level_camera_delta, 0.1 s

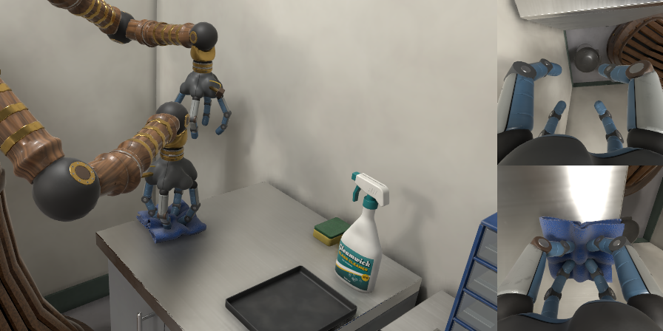R -148 708 1146, 1 100 0, 18 0 98, 36, tips 0 -28 179, 30 0 178, 0 28 179, -28 0 179. L -106 571 1479, 0 100 0, -19 0 -98, 99, tips 0 60 179, 60 0 179, 0 -59 179, -59 0 179. Camera 735, 4 42 90, 100 -8 0

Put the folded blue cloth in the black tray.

R499508500500500500464t500525485i464500478m500465477r537500477 L500500500500500500499t500499500i500500500m500500500r500500500
